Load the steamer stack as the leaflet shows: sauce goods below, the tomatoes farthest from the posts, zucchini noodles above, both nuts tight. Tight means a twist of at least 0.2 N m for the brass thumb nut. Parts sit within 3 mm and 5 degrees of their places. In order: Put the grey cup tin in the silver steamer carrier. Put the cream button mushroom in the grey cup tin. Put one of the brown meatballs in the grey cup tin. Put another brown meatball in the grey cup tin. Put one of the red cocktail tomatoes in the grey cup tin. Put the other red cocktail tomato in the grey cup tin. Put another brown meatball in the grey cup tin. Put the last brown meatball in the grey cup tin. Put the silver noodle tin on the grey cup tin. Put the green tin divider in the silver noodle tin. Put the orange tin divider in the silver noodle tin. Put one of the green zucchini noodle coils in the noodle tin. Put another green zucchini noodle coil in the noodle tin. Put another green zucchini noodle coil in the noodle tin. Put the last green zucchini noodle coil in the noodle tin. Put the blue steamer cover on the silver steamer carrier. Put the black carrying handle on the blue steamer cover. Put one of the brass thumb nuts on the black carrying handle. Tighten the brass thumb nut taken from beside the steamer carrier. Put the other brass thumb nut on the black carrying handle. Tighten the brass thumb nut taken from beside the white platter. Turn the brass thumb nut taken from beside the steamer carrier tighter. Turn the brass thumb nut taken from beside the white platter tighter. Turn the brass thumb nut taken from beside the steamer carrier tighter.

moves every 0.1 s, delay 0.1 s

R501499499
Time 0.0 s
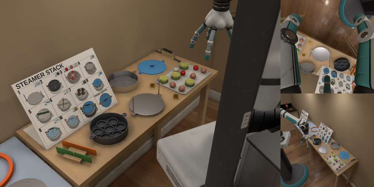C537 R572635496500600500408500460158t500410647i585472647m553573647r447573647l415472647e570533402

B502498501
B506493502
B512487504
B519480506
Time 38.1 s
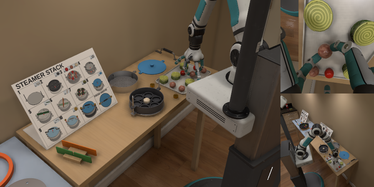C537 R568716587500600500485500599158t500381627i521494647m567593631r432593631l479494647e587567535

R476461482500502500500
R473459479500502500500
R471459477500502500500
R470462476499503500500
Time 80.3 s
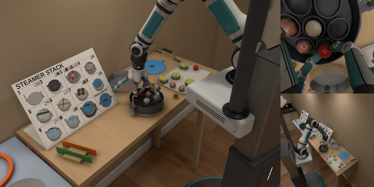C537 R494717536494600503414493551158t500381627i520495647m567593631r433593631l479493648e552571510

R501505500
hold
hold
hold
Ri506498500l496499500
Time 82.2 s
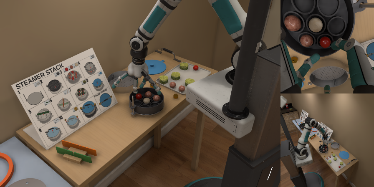C537 R494706536494600503411493546158t500381627i526492647m567593631r433593631l475492647e559566507

R511476509500493499500
R519480516500492500500
R528484523499489500500
R535488528499487499500
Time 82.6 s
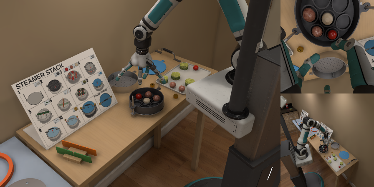C537 R502697543494600502406494533158t500381627i526492647m567593631r433593631l475492647e567561507

R539492532500486499500
R541495533500485499500
R541496534501484498500
R541499534501484498500
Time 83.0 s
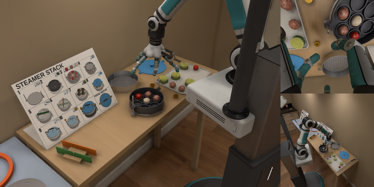C537 R519695557495600500401495511158t500381627i526492647m567593631r433593631l475492647e576559511

R540500534500484499500
R541501534500483499500
R541503534501483498500
R541505534501484498500
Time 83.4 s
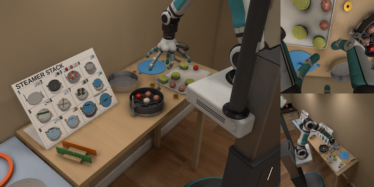C537 R536695573496600499401496485158t500381627i526492647m567593631r433593631l475492647e581559517

R540507533501484499500
R540508533501484499500
R540511533501484498500
R539514532501485498500
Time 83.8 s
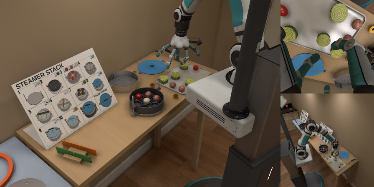C537 R553699588498600499408498462158t500381627i526492647m567593631r433593631l475492647e585562526

R537518531501486499500
R536520530501486499500
R533520527501488499500
R528519523501490499500
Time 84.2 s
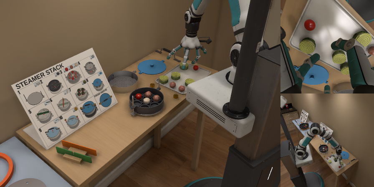C537 R569708601499600499418499443158t500381627i526492647m567593631r433593631l475492647e588568537

R522517518501493499500
R517514513501496500500
R512512508501498500500
R507509505
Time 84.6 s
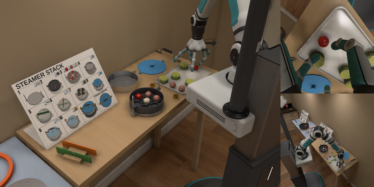C537 R576715608499600499422499437158t500381627i526492647m567593631r433593631l475492647e591574544

R503505502
hold
hold
hold
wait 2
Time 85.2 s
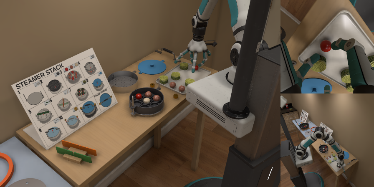C537 R577716608500600500422500437158t500381627i526492647m567593631r433593631l475492647e591575546

R500499499
hold
R500499499
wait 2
R500504498
R500509497
R500511498
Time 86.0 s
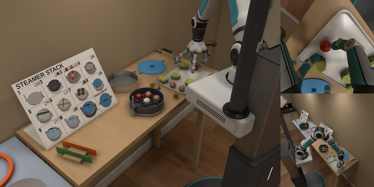C537 R577718608500600500422500437158t500381627i526492647m567593631r433593631l475492647e590575546

R501510499
R501508499
R501505499
R500502500
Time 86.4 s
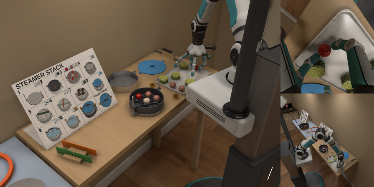C537 R577722608500600500422500437158t500381627i526492647m567593631r433593631l475492647e590578549

hold
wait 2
Ri494502500l506502500
R501499499
Rl505502500
